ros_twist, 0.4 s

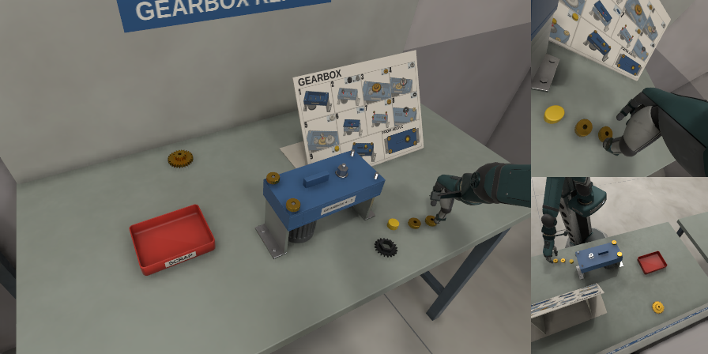R 255 -539 51, 0 0 -100, 32 -95 0, 25, tips 15 19 124, 15 75 126, 6 43 74. Base. Camera 364 178 699, 33 -64 -69, -88 -48 3

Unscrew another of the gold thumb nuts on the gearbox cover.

twist: {linear: {x: 0.077, y: 0.044, z: 0.207}, angular: {x: 0.00, y: 0.01, z: 0.15}}
gripper: {position: 0.020}
thumb: {thumb_x: 0.000, thumb_y: 0.009, thumb_z: -0.003}
index: {index_x: 0.002, index_y: -0.013, index_z: -0.002}
middle: {middle_x: 0.000, middle_y: 0.000, middle_z: 0.000}
cmd_vel: {linear: {x: 0.000, y: 0.000}, angular: {z: 0.000}}
